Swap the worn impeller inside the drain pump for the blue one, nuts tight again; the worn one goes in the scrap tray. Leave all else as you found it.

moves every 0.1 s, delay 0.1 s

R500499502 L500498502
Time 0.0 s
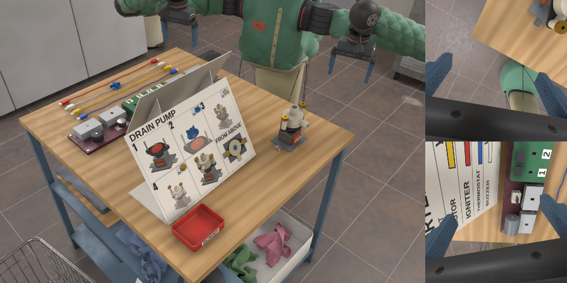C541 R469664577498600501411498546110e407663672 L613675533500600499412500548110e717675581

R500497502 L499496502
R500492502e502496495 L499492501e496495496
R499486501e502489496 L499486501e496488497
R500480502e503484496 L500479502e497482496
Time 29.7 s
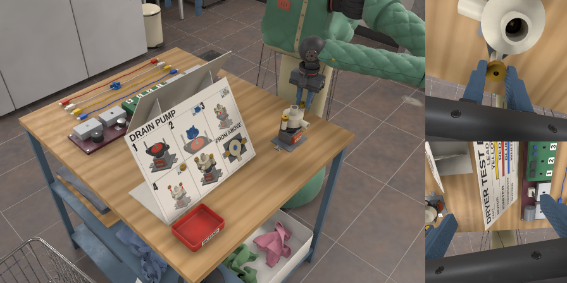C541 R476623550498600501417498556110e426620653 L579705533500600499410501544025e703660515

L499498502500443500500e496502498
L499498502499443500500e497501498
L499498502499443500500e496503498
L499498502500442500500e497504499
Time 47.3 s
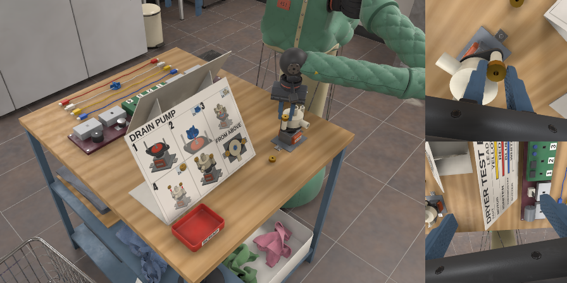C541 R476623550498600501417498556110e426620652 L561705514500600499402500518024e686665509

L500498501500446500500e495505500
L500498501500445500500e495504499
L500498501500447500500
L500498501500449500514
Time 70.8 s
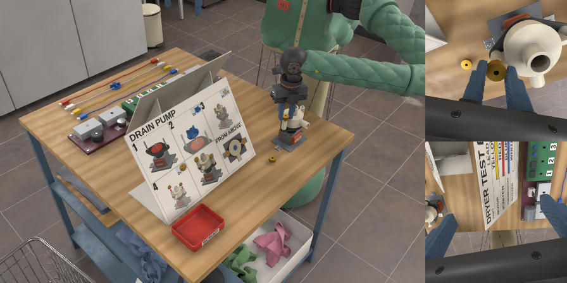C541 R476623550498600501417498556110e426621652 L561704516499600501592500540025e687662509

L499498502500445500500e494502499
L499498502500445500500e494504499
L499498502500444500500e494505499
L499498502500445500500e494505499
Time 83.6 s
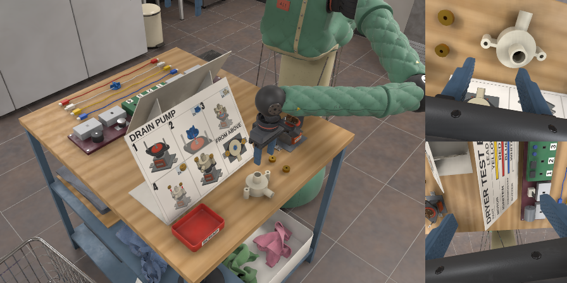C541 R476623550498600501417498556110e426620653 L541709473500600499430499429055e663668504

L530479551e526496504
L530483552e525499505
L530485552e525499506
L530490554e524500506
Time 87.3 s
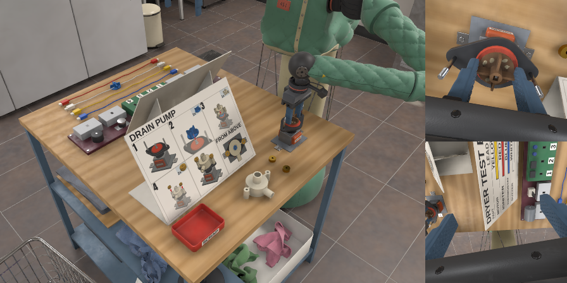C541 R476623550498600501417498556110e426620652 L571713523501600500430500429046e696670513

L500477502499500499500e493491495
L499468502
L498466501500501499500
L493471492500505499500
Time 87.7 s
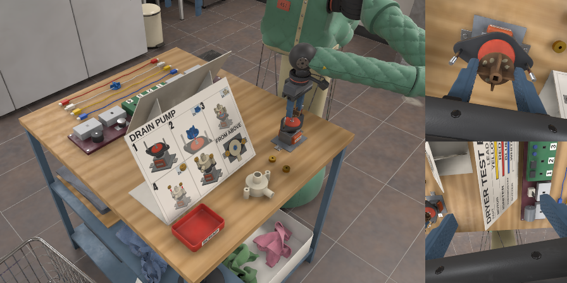C541 R476623550498600501417498556110e426621652 L571704524501600499430500429046e694666512

L485481483499509499500
L476491472499513499500
L468496463498518499500
L463500456498521499500e460500489
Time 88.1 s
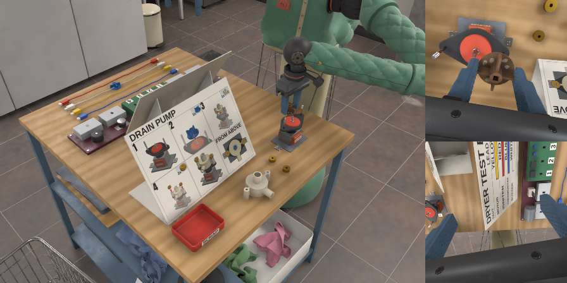C541 R476623550498600501417498556110e426621652 L564697514502600498420501440046e687664509

L460503452497523499500e456498489
L459507452496523499500e455500491
L459509452496523499500e454502492
L460510452496523499500e454502494
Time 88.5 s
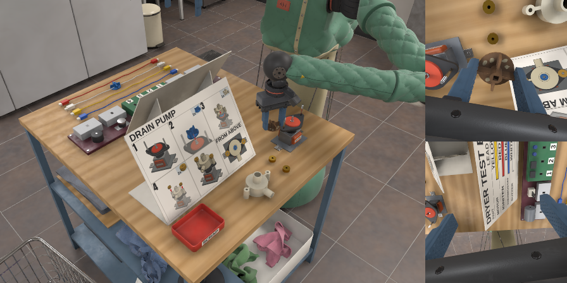C541 R476623550498600501417498556110e426620652 L546700494503600494405501470046e671663505

L460512450496523500500e454503495
L459512450496523500500e452500496
L460513453495523500500
L460512454495523501500
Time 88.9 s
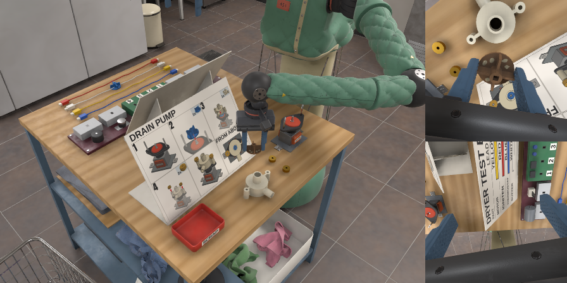C541 R476623550498600501417498556110e426620652 L527706470501599489400502507046e650663503

L460514453496523501500
L461514451496523501500e446502504
L461514449495523501500e443500506
L462512450495523502500e440501508
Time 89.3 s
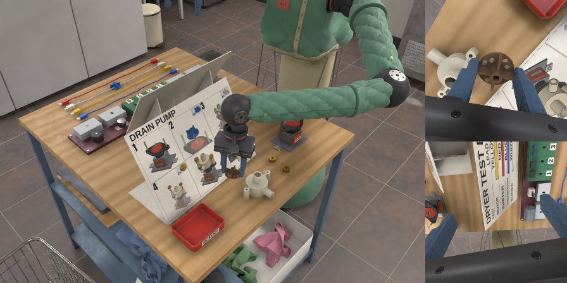C541 R476623550498600501417498556110e426620653 L512711452497599486407502535046e636663503

L461513452496523502500e434503512
L465509458496520502500e434501514
L471508465497516501500
L479506474498512501500
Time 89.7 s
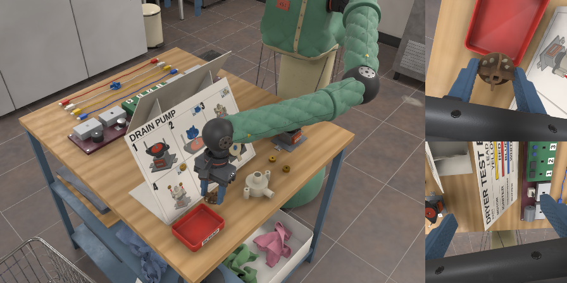C541 R476623550498600501417498556110e426620653 L494718431490598484423502564046e609662508

L487504484498508501500
L495502492
hold
hold
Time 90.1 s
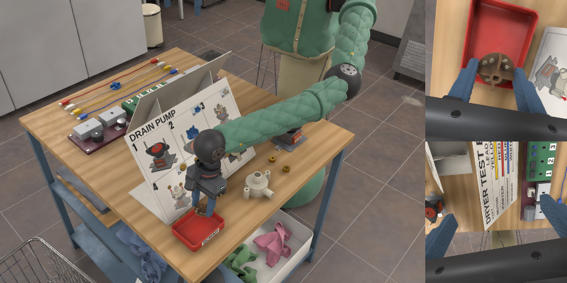C541 R476623550498600501417498556110e426620653 L490719426488598484428503569046e602662510

L502498501500501500500
L501498501
hold
L500499500
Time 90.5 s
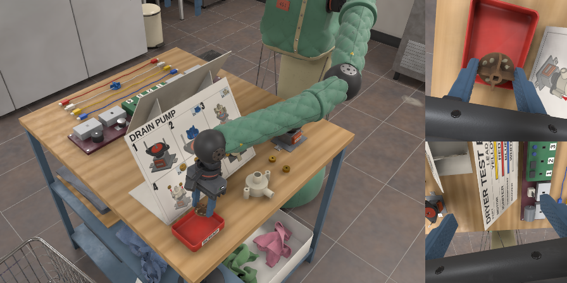C541 R475623550498600501417498556110e426620653 L490719426488598484429503570046e601662510

L497505496
L494512492
L495520494
L498523497
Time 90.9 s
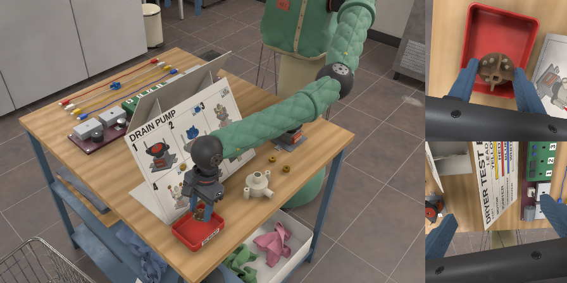C541 R476623550498600501417498556110e426620653 L488723423488598484429502570046e596663513

L501522499
L503516501
L503511502
L503507502
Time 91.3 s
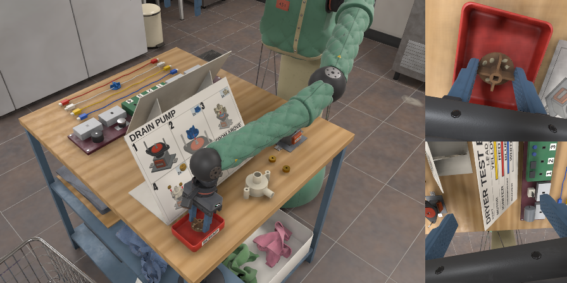C541 R475623550498600501417498556110e426620653 L488732422488598484429503570046e592667515

L502503503
hold
hold
hold
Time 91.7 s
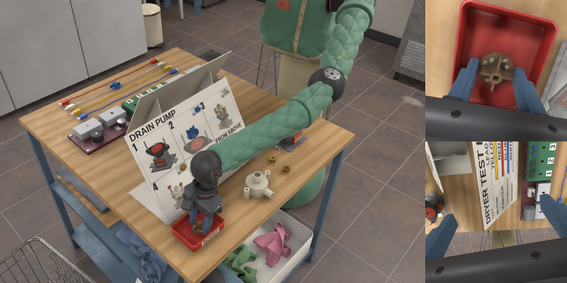C541 R475623550498600501417498556110e426620653 L488734422488598484429503570046e592668515

L502499502500500500514
L502499502500500501509
hold
hold
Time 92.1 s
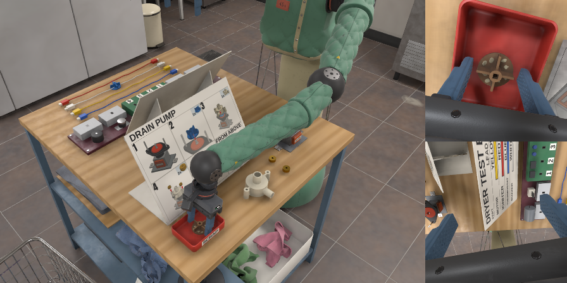C541 R475623550498600501417498556110e426620653 L488734422488598484429503570059e591668515

hold
hold
L502492503500500500500
L502482502
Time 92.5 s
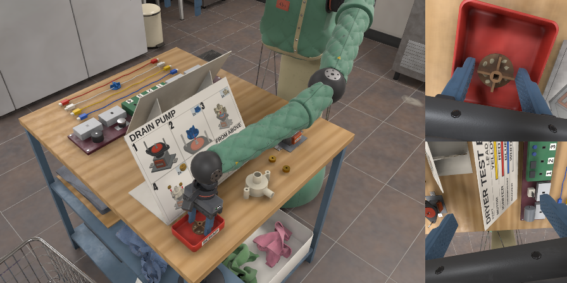C541 R475623550498600501417498556110e426620653 L488734422488598484429502570055e592668515

L502470502501500499500
L503461502502500498500
L504459504502498499500e475477507
L506465505501496499500
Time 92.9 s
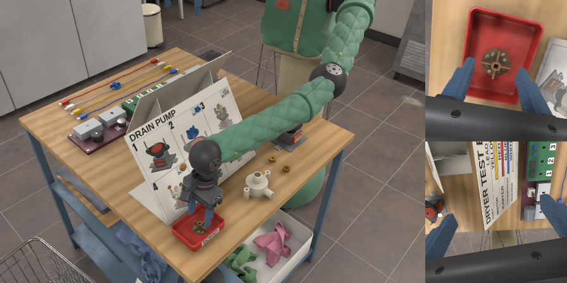C541 R475623550498600501417498556110e426620653 L488722422489598486429502570055e592663515

L513476509501489500500
L521486516502480500500
L532495524503472499500
L539498532504464499500
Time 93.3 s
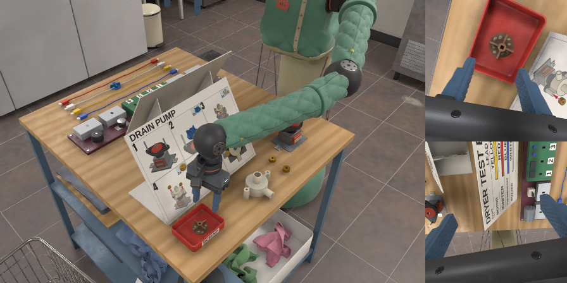C541 R475623550498600501417498556110e426620653 L494713427493599485415502553055e601659510

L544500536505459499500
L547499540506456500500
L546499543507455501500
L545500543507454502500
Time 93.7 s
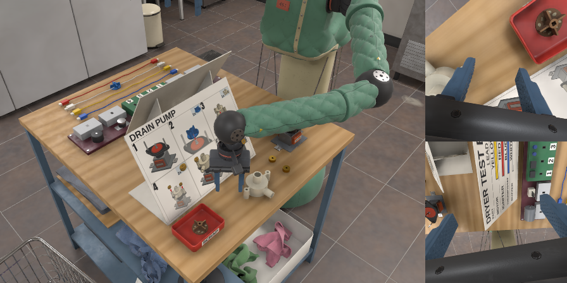C541 R476623550498600501417498556110e426620653 L515713444501600491401500489055e630666504

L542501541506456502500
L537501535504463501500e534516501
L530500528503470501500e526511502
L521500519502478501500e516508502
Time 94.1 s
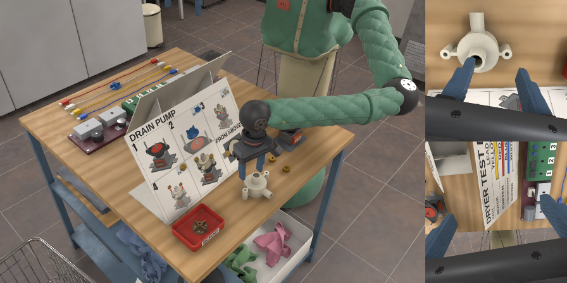C541 R476623550498600501417498556110e426620653 L532714459501600497421499438055e649672504

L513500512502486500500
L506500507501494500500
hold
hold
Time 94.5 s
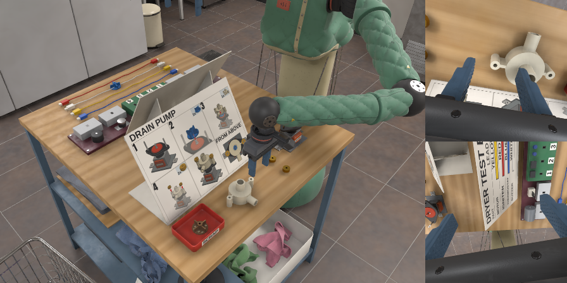C541 R476623550498600501417498556110e426620653 L535714462501600499430500429055e654673505

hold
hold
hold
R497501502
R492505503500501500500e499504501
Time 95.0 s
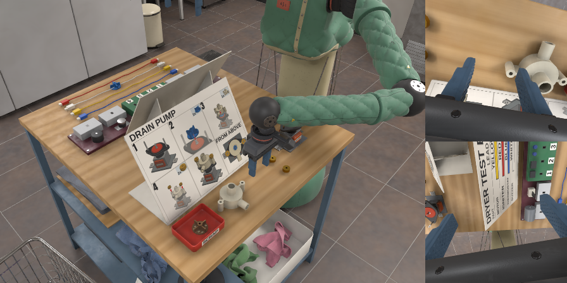C541 R476623550498600501417498556110e425620653 L535714462501600499429500429055e654673505

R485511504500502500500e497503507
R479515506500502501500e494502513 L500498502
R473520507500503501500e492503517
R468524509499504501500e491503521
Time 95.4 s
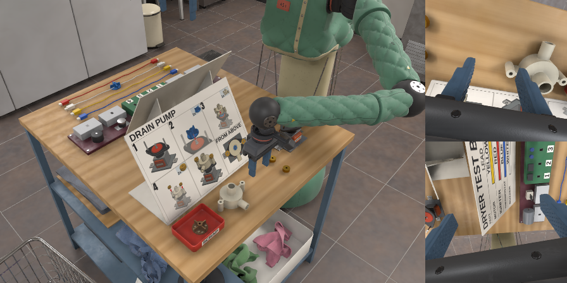C541 R469629551497600501419497558110e423620660 L535714462501600499429500429055e654673505

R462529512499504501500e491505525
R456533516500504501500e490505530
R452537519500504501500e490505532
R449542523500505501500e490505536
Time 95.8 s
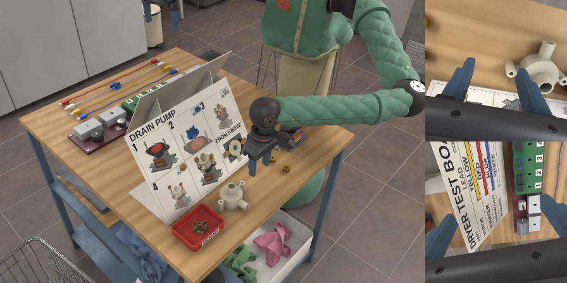C541 R452642556496600501423496563110e418621675 L535714462501600499429500429055e654673505

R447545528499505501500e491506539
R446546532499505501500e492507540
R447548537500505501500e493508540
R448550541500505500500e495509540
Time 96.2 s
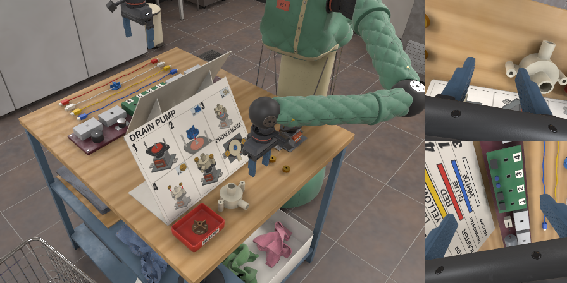C541 R430662568495600501427496569110e414623695 L535714462501600499429500429055e654673505

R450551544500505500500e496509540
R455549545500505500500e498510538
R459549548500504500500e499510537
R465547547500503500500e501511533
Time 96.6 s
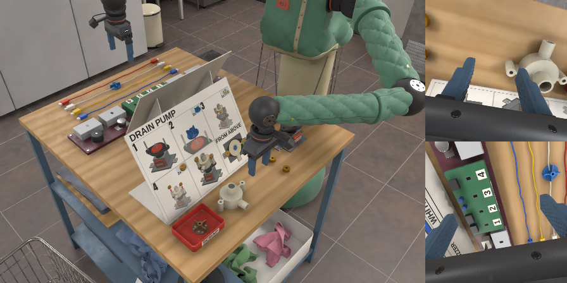C541 R409684586496600502432496574110e413626715 L535714462501600499429500429055e654674505

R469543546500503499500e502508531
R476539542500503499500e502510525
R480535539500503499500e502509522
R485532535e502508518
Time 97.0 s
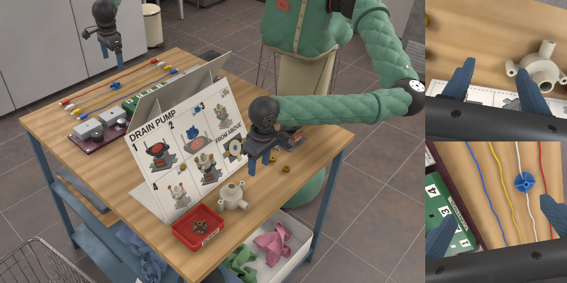C541 R396703605497600501436497576110e415630731 L535714462501600499429500429055e654674505

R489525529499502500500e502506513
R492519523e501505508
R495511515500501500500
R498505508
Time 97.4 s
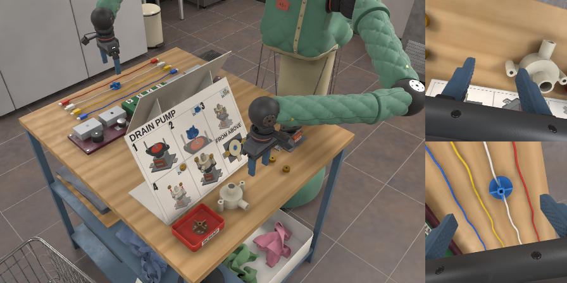C541 R391713616498600501437498578110e416633739 L535714462501600499429500429055e654673505

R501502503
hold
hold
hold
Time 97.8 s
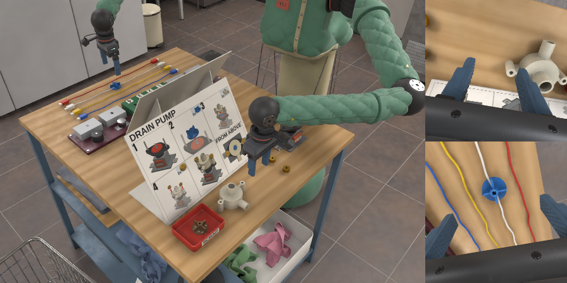C541 R391715618498600501438498578110e416633739 L535714462501600499429500429055e654673505

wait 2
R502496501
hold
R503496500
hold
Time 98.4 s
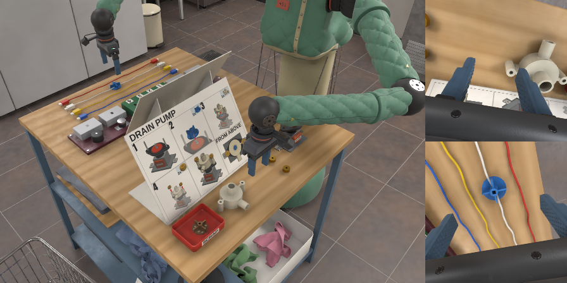C541 R391714618498600501438498578110e416633740 L535714462501600499429500429055e654673505

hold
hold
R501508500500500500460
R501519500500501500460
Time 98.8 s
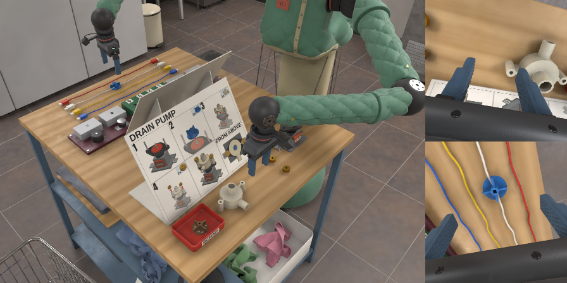C541 R391714617498600501438498578110e416633739 L535714462501600499429500429055e654673505

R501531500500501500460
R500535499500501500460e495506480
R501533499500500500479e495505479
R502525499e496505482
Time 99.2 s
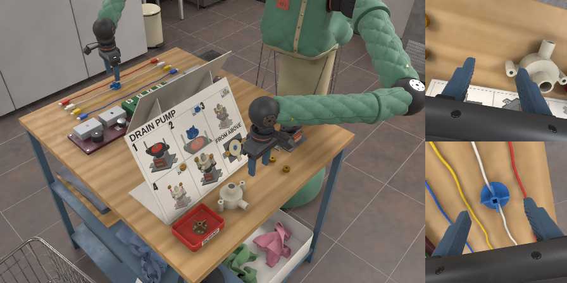C541 R391726617499600501438498579066e415636737 L535714462501600499429500429055e654673505

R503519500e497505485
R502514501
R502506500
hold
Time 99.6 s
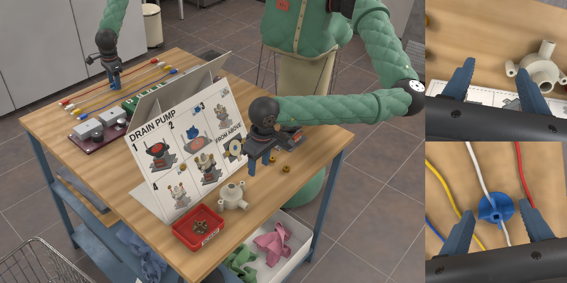C541 R391736617499600501438498579059e415637734 L535714462501600499429500429055e654674505

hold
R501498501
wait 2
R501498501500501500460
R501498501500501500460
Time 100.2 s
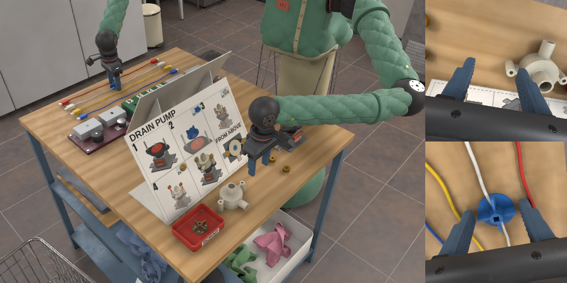C541 R391736617499600501438498579059e415638734 L535714462501600499429500429055e654674505

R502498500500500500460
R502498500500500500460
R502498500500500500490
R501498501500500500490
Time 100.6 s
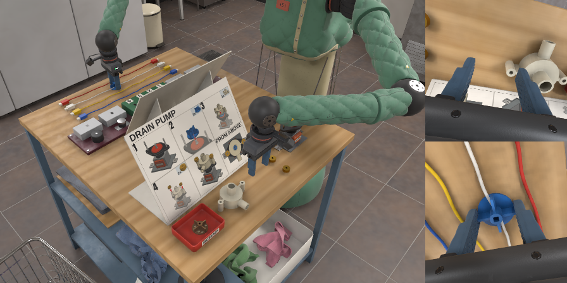C541 R392736617499600501439498579046e415638734 L535714462501600499429500429055e654674505

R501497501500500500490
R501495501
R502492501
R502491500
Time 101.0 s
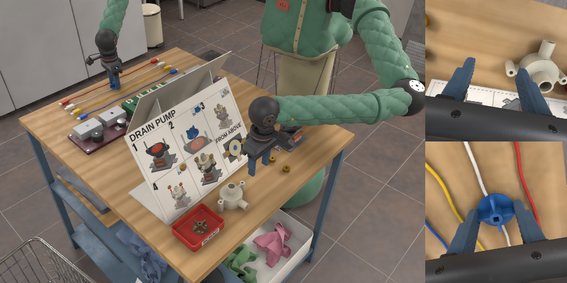C541 R391735617499600501439498579046e415637734 L535714462501600499429500429055e654674505

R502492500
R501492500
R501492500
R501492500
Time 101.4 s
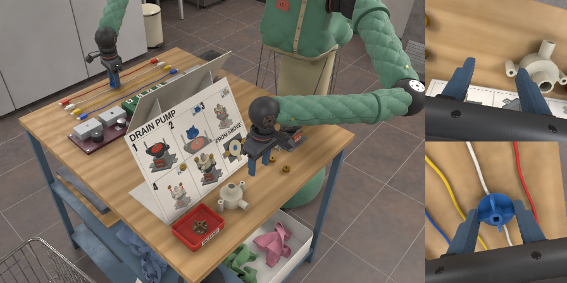C541 R391733617499600501439498579046e415637735 L535714462501600499429500429055e654674505

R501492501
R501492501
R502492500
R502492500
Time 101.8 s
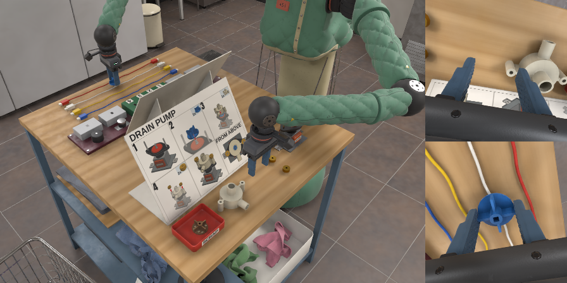C541 R391730617499600501439498579046e415637736 L535714462501600499429500429055e654674505

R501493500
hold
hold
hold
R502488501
